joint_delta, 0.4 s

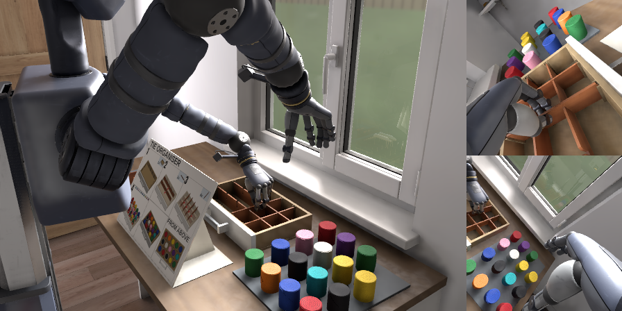R joints -26 145 30 120 110 -28 33, 491 -146 407, 0 0 -100, 87 50 0, 96, tips 15 -12 123, 21 106 124, 4 106 125, -13 107 122, -28 104 102. L joints 67 46 -99 66 138 -46 -88, 556 234 59, 1 -13 -99, -22 97 -13, 0, tips 15 -41 124, 25 -53 125, 5 -54 125, -10 -43 56, -22 -42 51. Torso joints 753. Camera 47 -913 753, 32 87 -38, 93 -36 -2

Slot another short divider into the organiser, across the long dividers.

R499501501499501500500500 L489493506486502498490500t506464479i494521490m499521487r500500500l501501501
